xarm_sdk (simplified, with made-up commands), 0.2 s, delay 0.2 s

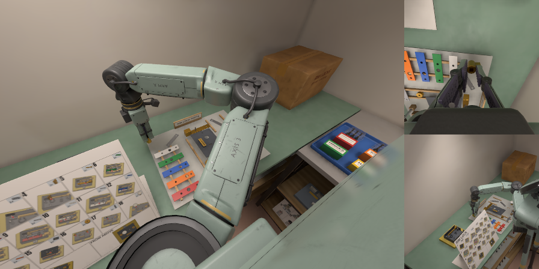R 684 -41 105, 0 0 -100, 99 11 0, 18. Base. Head -30 48. Camera 224 -40 546, 58 -34 -74, -50 -87 0
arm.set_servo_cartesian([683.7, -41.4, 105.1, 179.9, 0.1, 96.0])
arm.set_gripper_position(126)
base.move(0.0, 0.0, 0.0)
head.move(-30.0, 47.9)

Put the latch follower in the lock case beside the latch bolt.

arm.set_servo_cartesian([694.3, 24.3, 128.2, 179.9, 0.2, 94.9])
arm.set_gripper_position(84)
base.move(-0.1, 0.0, 0.0)
